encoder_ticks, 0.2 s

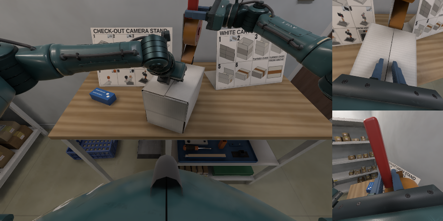R joints 88 30 -80 53 -14 45 89, 692 -83 1228, 39 92 0, 91 -38 17, 22. L joints 91 21 -90 101 53 -68 65, 547 -27 1054, 62 -26 -74, -39 -92 0, 24. Torso joints 430. Base. Head 0 48. Camera 108 0 1356, 67 0 -74, 0 -100 0
3048,2393,1141,2652,1894,2563,3061,22,3080,2282,1020,3192,2655,1269,2785,24,430,0,0,2048,2049,2595

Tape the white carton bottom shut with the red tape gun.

3047,2406,1143,2685,1891,2543,3059,0,3076,2281,1018,3188,2656,1272,2783,24,430,0,0,2048,2049,2594
